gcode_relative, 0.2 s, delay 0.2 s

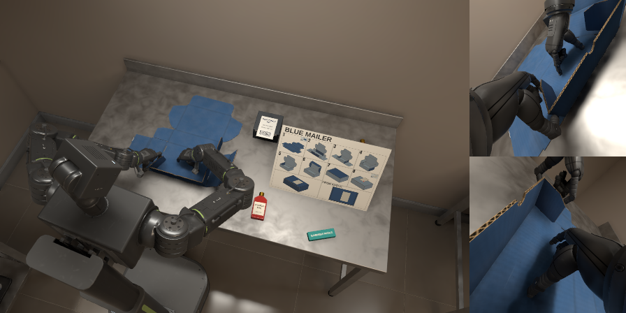R 485 -5 10, 1 1 -100, 10 99 1, 63, tips 13 -13 103, 13 89 103, 5 36 62, -8 34 55, -18 33 50. L 414 118 54, 5 -2 -100, -94 33 -5, 34, tips 12 -7 93, 12 -70 93, 5 -37 63, -9 -33 55, -18 -33 50. Base. Camera -162 -494 1444, 46 19 -87, 37 -93 0

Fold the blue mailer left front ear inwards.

T1 G91 G1 X0.0 Y0.0 Z0.0 A0.0 B0.0 C0.0 S47.5
T2 G91 G1 X-1.4 Y-8.9 Z0.5 A0.2 B0.3 C0.8 S29.8
T2 M100 (thumb) -0.5 3.0 0.4
T2 M100 (index) 0.4 2.2 0.1
